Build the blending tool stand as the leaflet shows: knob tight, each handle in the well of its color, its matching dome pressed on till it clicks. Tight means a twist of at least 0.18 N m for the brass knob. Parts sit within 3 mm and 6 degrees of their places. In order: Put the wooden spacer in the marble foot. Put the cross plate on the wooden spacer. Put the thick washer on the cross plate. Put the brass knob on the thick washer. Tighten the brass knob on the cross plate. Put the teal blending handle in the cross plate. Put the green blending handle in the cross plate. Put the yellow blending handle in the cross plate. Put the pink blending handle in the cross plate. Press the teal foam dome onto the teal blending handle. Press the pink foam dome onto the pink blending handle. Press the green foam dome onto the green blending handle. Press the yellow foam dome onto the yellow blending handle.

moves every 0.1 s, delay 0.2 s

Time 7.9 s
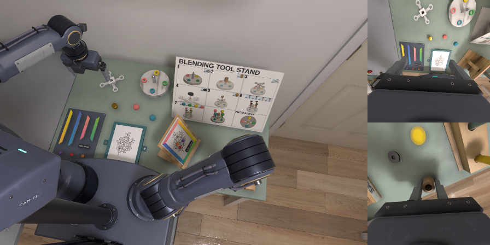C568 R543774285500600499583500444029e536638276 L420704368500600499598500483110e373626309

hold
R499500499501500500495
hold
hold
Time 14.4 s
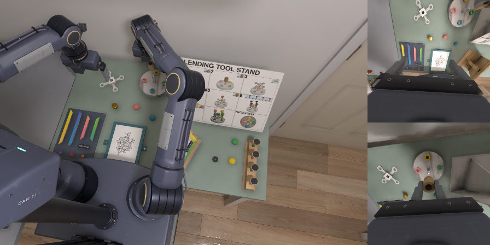C568 R469738403500600499598499480028e503662335 L419704368500600499598500483110e373626309

R501522500
R501521500
R501520499
R500517499
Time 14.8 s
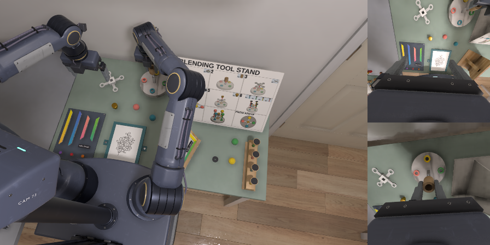C568 R469746403501600500598499481028e503665336 L419704368500600499598500483110e373626308

R500511499
R500506498
R500502499
R500500499
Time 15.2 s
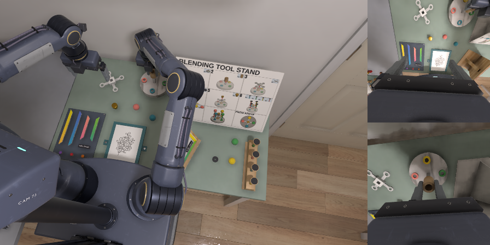C568 R469754403501600500598499481028e503668338 L419704368500600499598500483110e373626308

hold
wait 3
R500500499
R500501499
R499502500500501500500
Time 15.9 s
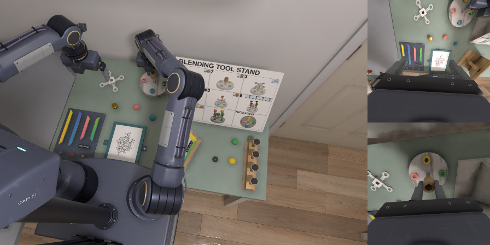C568 R469754403501600500598500481028e503668338 L419704368500600499598500483110e373626308

R500503500
R500504499
R500505498
R500506498
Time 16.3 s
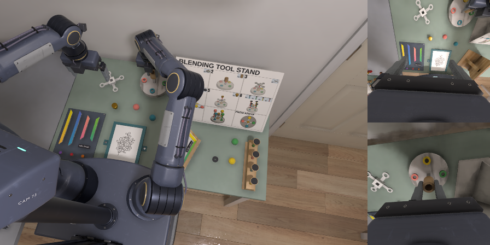C568 R469755404501600500598500480028e503669338 L419704368500600499598500483110e373626308

R500506499
R500505500
R500503500
R500501499
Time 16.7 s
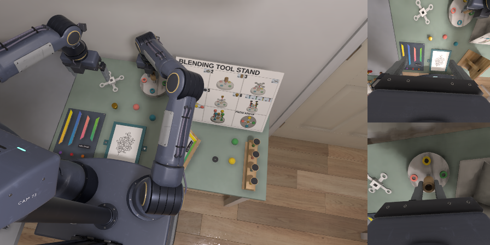C568 R469758403501600500598500480028e503670339 L419704368500600499598500483110e373626308

hold
hold
hold
hold
